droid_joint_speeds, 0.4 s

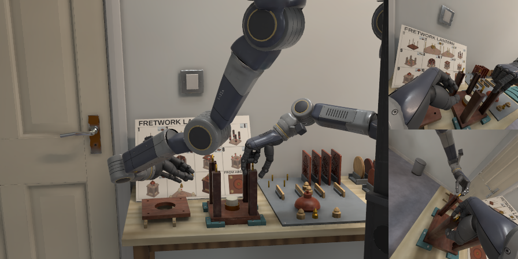R joints -10 -5 -7 99 36 -58 -50, 389 10 151, 10 20 -97, 52 83 22, 20, tips 15 22 124, 15 71 125, 6 44 68, -10 42 60, -22 40 54. L joints 21 39 11 23 62 -94 -60, 502 167 146, -36 -79 -49, -83 51 -22, 11, tips 15 -34 124, 21 -60 126, 4 -60 125, -12 -60 122, -28 -62 109. Torso joints 771. Base. Camera -661 887 581, 82 -53 -21, -54 -84 -3

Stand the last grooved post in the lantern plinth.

[0.00, 0.01, 0.00, 0.01, -0.01, -0.01, 0.02, 0.78, 0.000, 0.000, 0.000, -0.003, 0.002, 0.000, 0.000, -0.002, 0.018, 0.000, 0.002, 0.003, 0.001, -0.002, 0.005, 0.00, 0.00, 0.00, 0.00, 0.00, 0.00, 0.00, 0.89, 0.000, 0.000, 0.000, 0.000, 0.000, 0.000, 0.000, 0.000, 0.000, 0.000, 0.000, 0.000, 0.000, 0.000, 0.000, 0.000, 0.000, 0.000, 0.000]
